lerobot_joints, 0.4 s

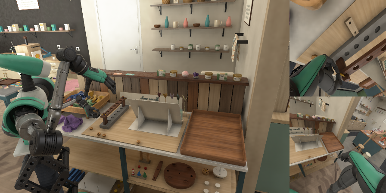R joints 87 69 -22 102 -86 114 -143, 362 -343 604, -1 26 -97, 100 0 -1, 96, tips 15 -12 123, 21 106 124, 4 106 125, -13 107 122, -28 104 102. L joints -22 23 33 109 75 -76 115, 385 364 131, 74 -67 -8, 6 -5 100, 0, tips 18 -37 107, 19 -52 109, 6 -44 74, -10 -40 66, -22 -39 59. Torso joints 355. Base. Camera 303 -1188 924, 28 87 -40, 95 -32 -5
{"right_j1.pos": 87.0, "right_j2.pos": 69.5, "right_j3.pos": -22.1, "right_j4.pos": 102.5, "right_j5.pos": -86.5, "right_j6.pos": 114.1, "right_j7.pos": -143.1, "right_grip.pos": 100, "right_thumb_x.pos": 15.0, "right_thumb_y.pos": -12.0, "right_thumb_z.pos": 123.1, "right_index_x.pos": 21.1, "right_index_y.pos": 105.7, "right_index_z.pos": 124.2, "right_middle_x.pos": 4.0, "right_middle_y.pos": 106.2, "right_middle_z.pos": 125.3, "right_ring_x.pos": -12.5, "right_ring_y.pos": 106.7, "right_ring_z.pos": 121.6, "right_little_x.pos": -28.1, "right_little_y.pos": 104.4, "right_little_z.pos": 102.2, "left_j1.pos": -22.2, "left_j2.pos": 23.3, "left_j3.pos": 33.0, "left_j4.pos": 109.4, "left_j5.pos": 75.5, "left_j6.pos": -75.6, "left_j7.pos": 114.8, "left_grip.pos": 0, "left_thumb_x.pos": 17.7, "left_thumb_y.pos": -37.1, "left_thumb_z.pos": 106.8, "left_index_x.pos": 19.0, "left_index_y.pos": -52.1, "left_index_z.pos": 108.5, "left_middle_x.pos": 6.4, "left_middle_y.pos": -43.5, "left_middle_z.pos": 74.0, "left_ring_x.pos": -10.1, "left_ring_y.pos": -40.4, "left_ring_z.pos": 65.7, "left_little_x.pos": -21.6, "left_little_y.pos": -39.4, "left_little_z.pos": 59.1, "t1.pos": 354.9, "forward.pos": 0.0, "left.pos": 0.0, "turn_left.pos": 0.0}

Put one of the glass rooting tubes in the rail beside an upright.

{"right_j1.pos": 87.0, "right_j2.pos": 69.4, "right_j3.pos": -22.1, "right_j4.pos": 102.4, "right_j5.pos": -86.5, "right_j6.pos": 114.1, "right_j7.pos": -143.1, "right_grip.pos": 100, "right_thumb_x.pos": 14.9, "right_thumb_y.pos": -11.9, "right_thumb_z.pos": 123.1, "right_index_x.pos": 21.1, "right_index_y.pos": 105.6, "right_index_z.pos": 124.2, "right_middle_x.pos": 3.9, "right_middle_y.pos": 106.2, "right_middle_z.pos": 125.3, "right_ring_x.pos": -12.6, "right_ring_y.pos": 106.7, "right_ring_z.pos": 121.6, "right_little_x.pos": -28.2, "right_little_y.pos": 104.3, "right_little_z.pos": 102.2, "left_j1.pos": -21.8, "left_j2.pos": 23.3, "left_j3.pos": 32.5, "left_j4.pos": 109.2, "left_j5.pos": 75.2, "left_j6.pos": -75.5, "left_j7.pos": 115.1, "left_grip.pos": 0, "left_thumb_x.pos": 17.7, "left_thumb_y.pos": -41.0, "left_thumb_z.pos": 106.4, "left_index_x.pos": 19.0, "left_index_y.pos": -51.0, "left_index_z.pos": 108.3, "left_middle_x.pos": 6.3, "left_middle_y.pos": -43.4, "left_middle_z.pos": 74.6, "left_ring_x.pos": -10.1, "left_ring_y.pos": -40.5, "left_ring_z.pos": 65.7, "left_little_x.pos": -20.8, "left_little_y.pos": -39.5, "left_little_z.pos": 59.2, "t1.pos": 354.9, "forward.pos": 0.0, "left.pos": 0.0, "turn_left.pos": 0.0}
